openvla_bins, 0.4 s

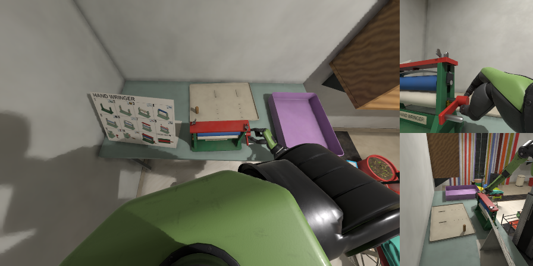R 277 6 743, -76 -14 64, -1 -97 -23, 8, tips 14 31 123, 15 62 125, 6 45 62, -10 43 56. Base. Camera 762, 0 -44 -90

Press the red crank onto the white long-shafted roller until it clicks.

131 128 128 128 128 128 0 129 129 128 128 128 128 128 128 128 128 128 128 128 128 128
